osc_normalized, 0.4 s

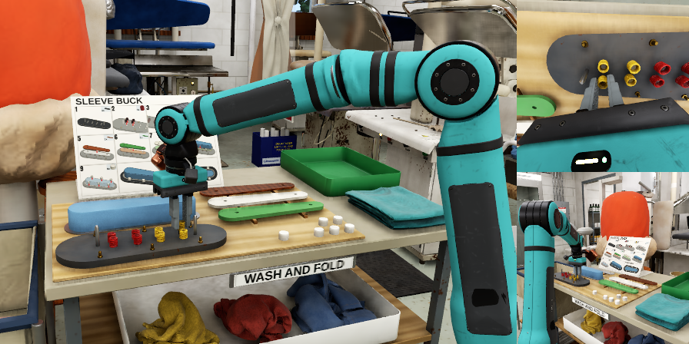R 720 140 55, 0 0 -100, 27 96 0, 17. Base. Camera -37 863 490, 58 -76 -29, -79 -61 4

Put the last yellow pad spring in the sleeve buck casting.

[-0.004, -0.003, -0.048, 0.000, 0.000, 0.000, 0.83, 0.000, 0.000, 0.000]
